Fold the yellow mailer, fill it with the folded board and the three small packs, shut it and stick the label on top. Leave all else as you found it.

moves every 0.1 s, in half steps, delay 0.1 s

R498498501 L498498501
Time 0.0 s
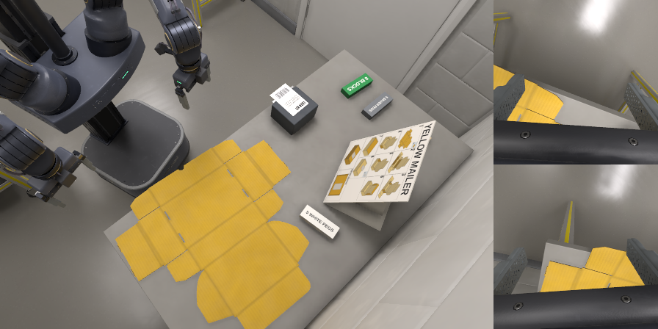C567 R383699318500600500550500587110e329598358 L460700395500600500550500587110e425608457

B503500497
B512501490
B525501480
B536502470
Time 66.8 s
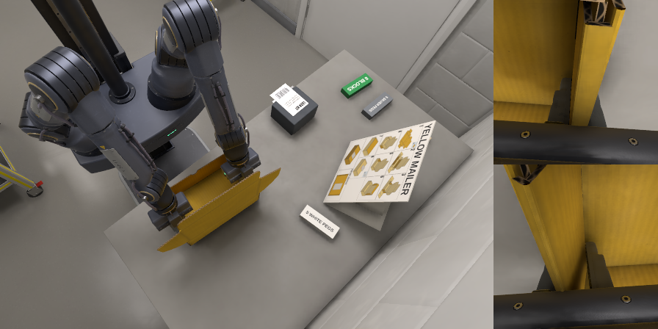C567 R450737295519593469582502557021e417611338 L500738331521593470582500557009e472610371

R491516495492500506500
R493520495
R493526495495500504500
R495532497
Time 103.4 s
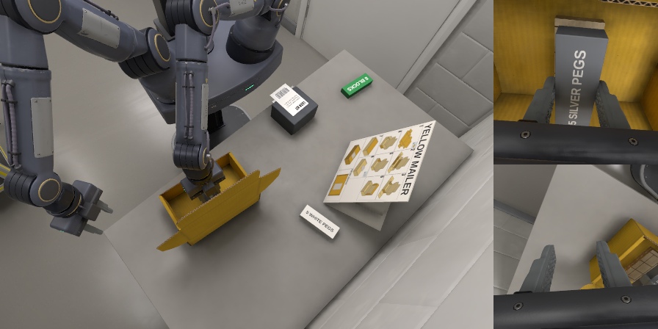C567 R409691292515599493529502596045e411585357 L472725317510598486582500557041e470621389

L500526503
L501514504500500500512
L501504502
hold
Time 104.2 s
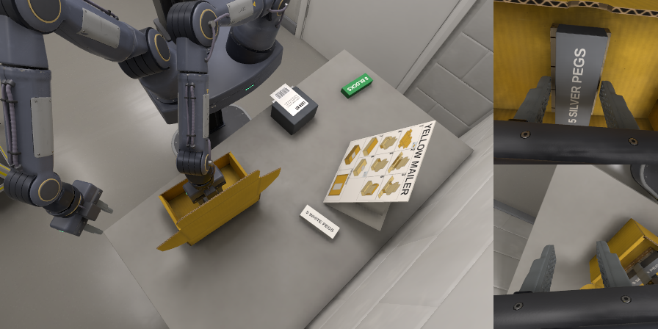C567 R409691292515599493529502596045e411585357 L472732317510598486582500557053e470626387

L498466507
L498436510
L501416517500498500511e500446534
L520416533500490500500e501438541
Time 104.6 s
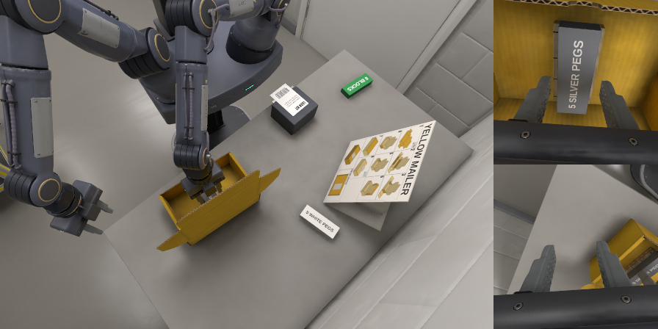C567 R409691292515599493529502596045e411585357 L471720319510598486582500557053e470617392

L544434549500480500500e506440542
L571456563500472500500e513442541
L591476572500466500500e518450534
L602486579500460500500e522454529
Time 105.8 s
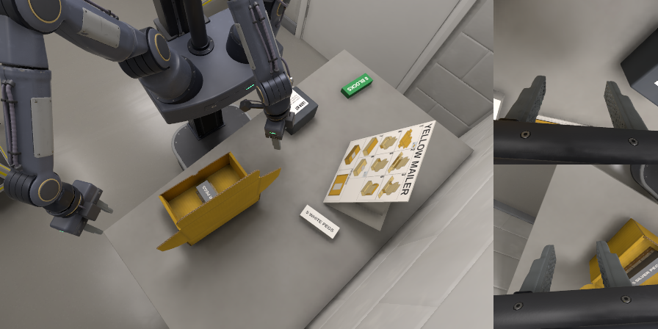C567 R409691292515599493529502596045e411585357 L530709364516599496523501597064e491590405

L608504574502468499500
L607506572500470500500
L607506572500470500500e572496489
L608504574500468497500
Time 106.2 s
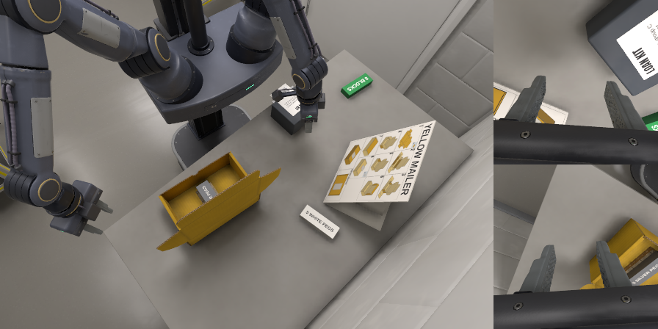C567 R409691292515599493529502596045e411585357 L551710377516599499502500600064e503588404

L606504573500468497500
L603504573500470500500
L601506577500468500500
L590506586500466500500
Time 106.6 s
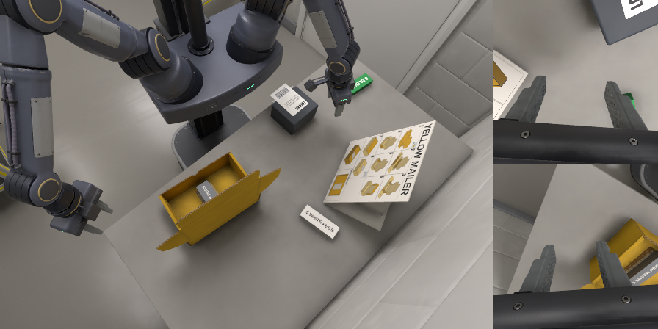C567 R409691292515599493529502596045e411585357 L573711393516599503478500598064e521588403

L574506595502466499500
L559506602502466499500
L547506604500466500500
L533504580499474498500
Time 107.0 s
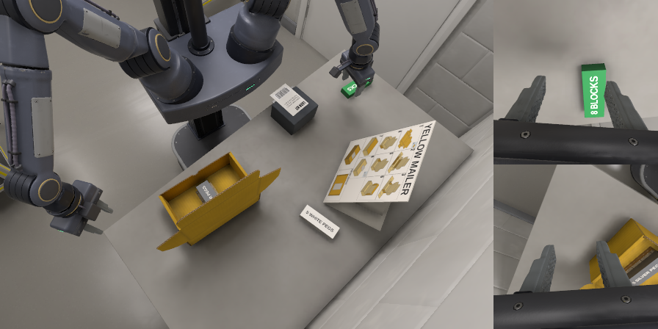C567 R409691292515599493529502596045e411585357 L588713414515599508454500589064e537588407

L521502553500484497500
L510502528502492499500
hold
hold
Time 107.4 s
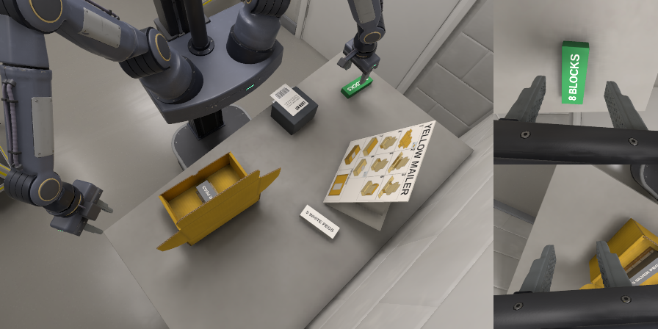C567 R409691292515599493529502596045e411585357 L592714423515598509445500583064e545588412

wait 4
L498500501
hold
hold
hold
L506510508500498500500
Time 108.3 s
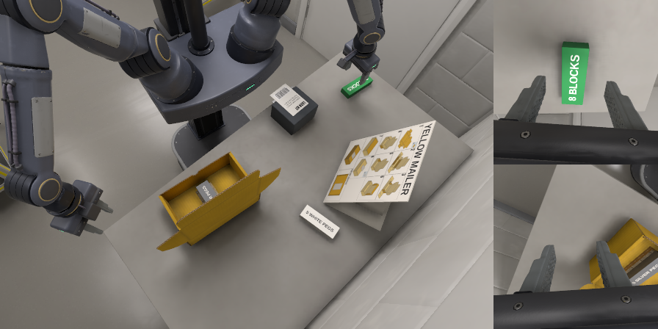C567 R409691292515599493529502596045e411585357 L592714423515598510445500584064e545589411

L516522513
L529540520
L539554525500498500500
L539562528
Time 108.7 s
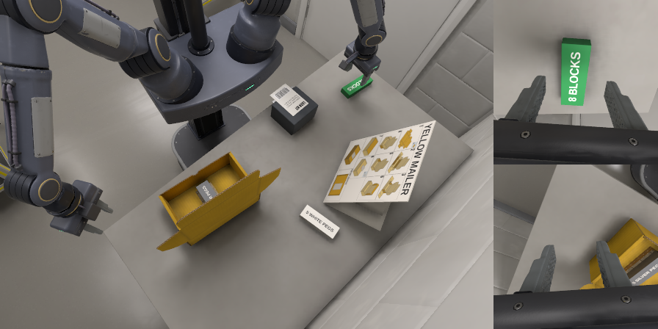C567 R409691292515599493529502596045e411585357 L595719425514598510444500583064e551592411

L533560524497498500500
L521556516497498500500
L511548509
L503536503
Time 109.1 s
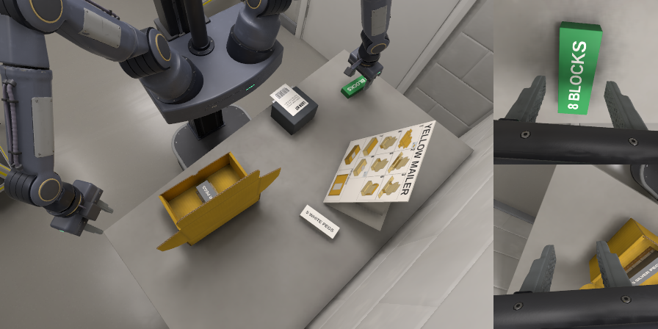C567 R409691292515599493529502596045e411585357 L603732430514599510443500582064e567601414

L501524502
hold
hold
hold
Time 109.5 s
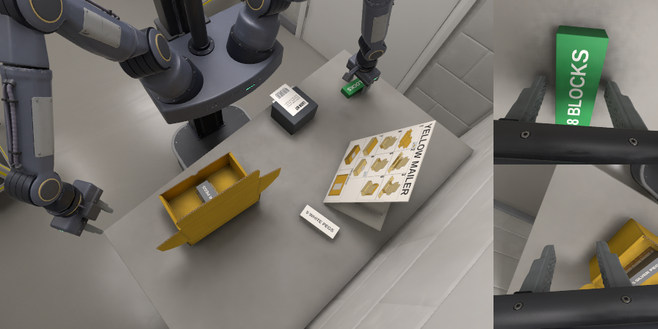C567 R409691292515599493529502596045e411585357 L603738430514599510443500582064e572606415

L498500501500500500495
hold
hold
L500500503500500500495
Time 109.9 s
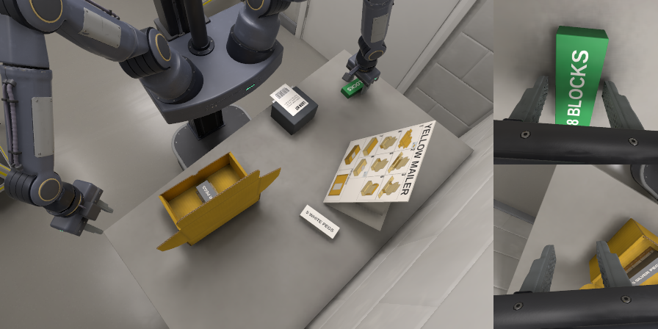C567 R409691292515599493529502596045e411585357 L603738430514599510443500582059e572606415

hold
L500500500500500500495
L500498500
L498498501500500500495
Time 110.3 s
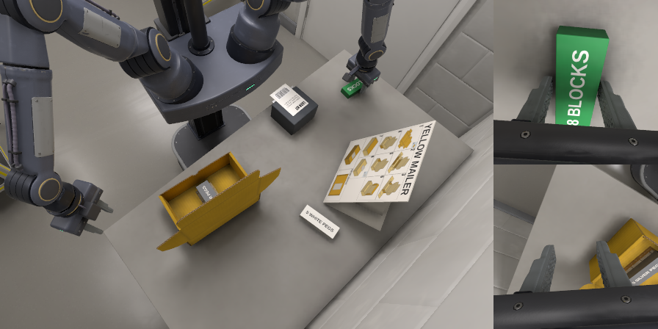C567 R409691292515599493529502596045e411585357 L603738430514599510443500582049e572606415

hold
L500500503500500500495
hold
L500500503500500500495
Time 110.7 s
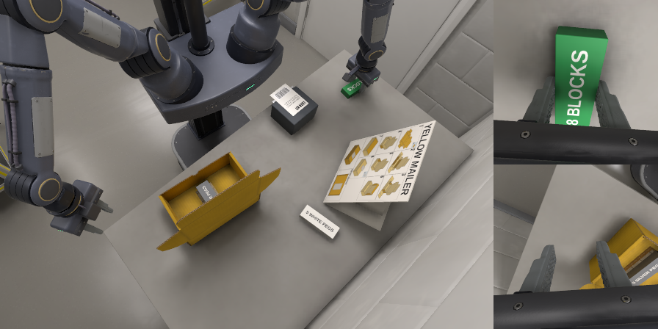C567 R409691292515599493529502596045e411585357 L603738430514599510443500582041e572606415

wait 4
L500488500
L499474498
L494456492500502500500
L485442482500506500500
